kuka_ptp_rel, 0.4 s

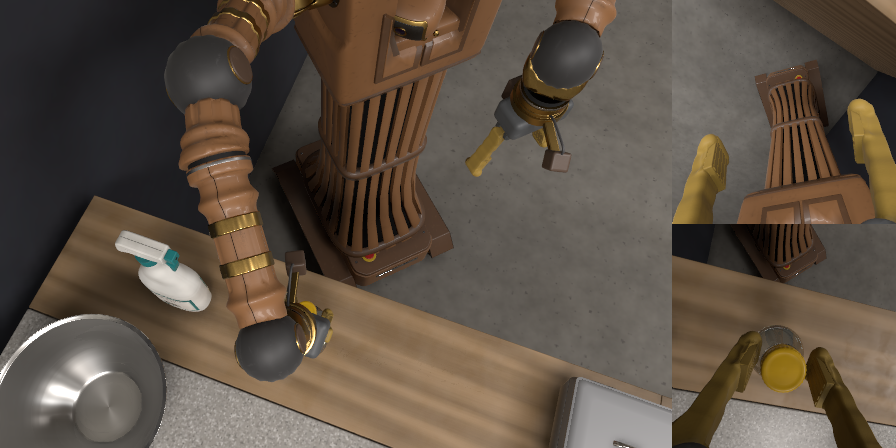R joints 127 32 12 58 -16 -89 -144, 507 -395 200, -28 29 -91, 72 69 0, 38. L joints 147 -9 43 84 -18 -67 48, 429 -36 281, 0 0 -100, 0 -100 0, 100. Torso joints 473. Camera 681 -442 970, -34 17 -93, 42 91 1

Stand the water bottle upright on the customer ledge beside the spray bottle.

R: PTP_REL {A1 -0.19, A2 0.21, A3 0.06, A4 -0.25, A5 0.27, A6 -0.24, A7 0.10}
R: GRIP(71.6)
